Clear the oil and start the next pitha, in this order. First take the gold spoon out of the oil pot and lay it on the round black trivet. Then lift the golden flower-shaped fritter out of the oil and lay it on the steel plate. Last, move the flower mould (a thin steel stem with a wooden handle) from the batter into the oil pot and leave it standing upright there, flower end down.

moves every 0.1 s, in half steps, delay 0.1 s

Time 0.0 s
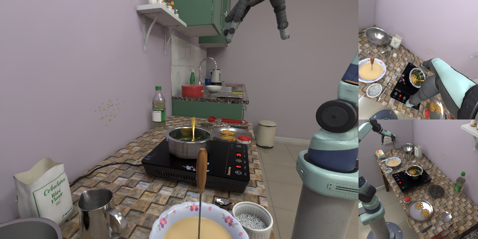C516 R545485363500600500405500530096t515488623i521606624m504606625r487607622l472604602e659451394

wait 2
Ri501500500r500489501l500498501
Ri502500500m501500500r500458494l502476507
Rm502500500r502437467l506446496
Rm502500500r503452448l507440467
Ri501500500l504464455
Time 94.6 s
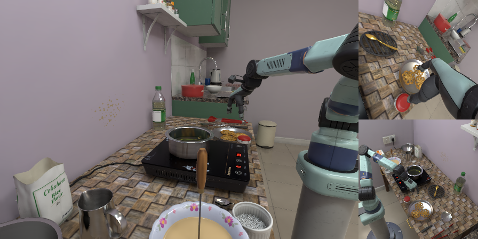C516 R567554464500600501468499595082t515498625i523595627m506596625r490540566l479539560e598494348

R431442390497464500500t500504500m500497500r500500499l501500500e578510447
R431444390499466501500t500502499i500498498m500497500
R428444390500464500500t500501499m500497500r500500501l500500501
R430442391500464500500t500502500i501495499e563500472
R428442390500464500500t500504501i500505500m500497500e556498479
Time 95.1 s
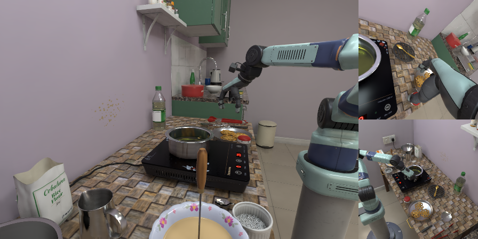C516 R554543443500600501447499585076t515501624i523592626m506592625r490540566l479539560e614496336

R431444387497466500500t500506500i500504500m500497500r500500498l500500498e551498482
R437448384497468500500t500503500i500498499r499500500l501500500e551498485
R442456381499468501500t500498500i500500499r500500501e551500485
R451464378500470500500t500502500i500500499m500496500r500500499l500500499e552504483
R456474372500470500500t500501500i500496500m500499500r500500501l500501500e552510480
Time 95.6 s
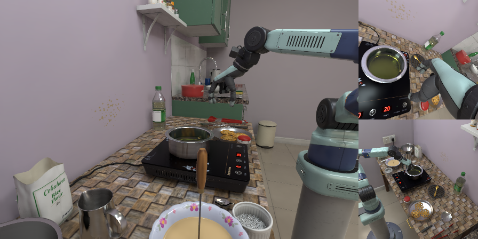C516 R541533420500600500429500570072t515504625i524594625m506588625r490540566l479539560e625496332

R460480368500472500500t500502499i500494500m500498500l500500501e548512482
R462484366499472501500t500501500i500494501r500500501l500500501e545514482
R460484365499474501500t500502500i500495500m500498500e538512486
R460484365497474500500t500503500i500498500m500498500r500500499l500500499e532510489
R459482364500474500500i500498500l501500500e527506492
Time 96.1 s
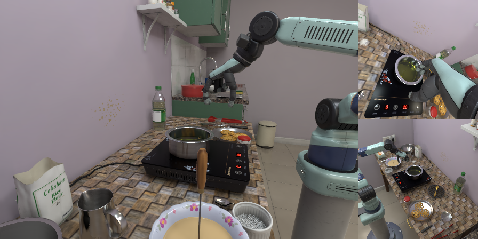C516 R532528392499600500416499554062t515508625i524586625m506585625r490540566l478539560e635499328

R460482362500472500500t500502500m500498500l501500500e522506494
R461480358500472500500t500504500i500498500m500497500r500500498l500500498e517504494
R463478359499472499500t500501500i500500499m500499500r500500501l500499500e511504497
R463478359499474499500t500504500i500498500m500498500r500500499l500500499e504502498
R462480364499474501500t500501500i500499500r500500501l500500501e496500502
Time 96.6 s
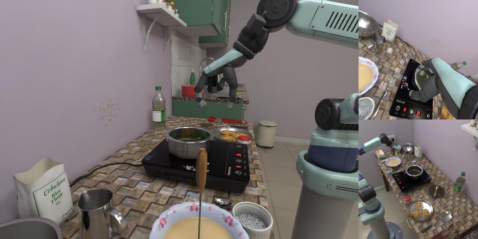C516 R525525367500600500408500539057t515512624i523584625m506582626r490540566l479539559e638500327

R459482367499474501500t500504499i500498500m500497499r500501499l500501499e489498503
R459482369499472501500t500501500i500499500m500499500r500500501l500500501e483498503
R460484371499472501500t500504500i500497500m500498500r500500499l501500499e476498505
R463488374500474500500t500501500i500499500m500499500r500500501l501500501e472502503
R466500385500476500500t500504500i500498500m500498500r500500499l500500499e473506502
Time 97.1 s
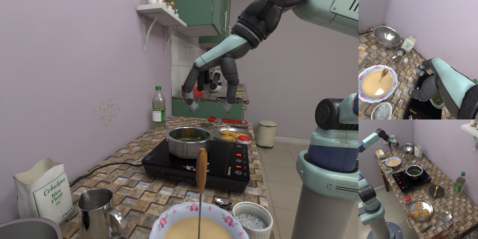C516 R517521341500600500402500522050t515516624i523581625m506579625r490540565l479539559e636500328

R472516399499480499500t500501500m500499500r500500501l500500501e477512498
R478530421497486500500t500503500i500498500m500498500r500500499l500500499
R486544442497490500500t499498500i500497500m500499500r500500501l500500501
R492548462499494501500
R494546478t500498500
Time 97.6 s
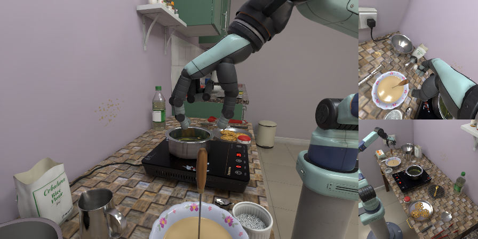C516 R513525323500600500401500511046t515517624i523579625m506577625r490540566l478539559e631503327

R495534487
hold
hold
hold
hold
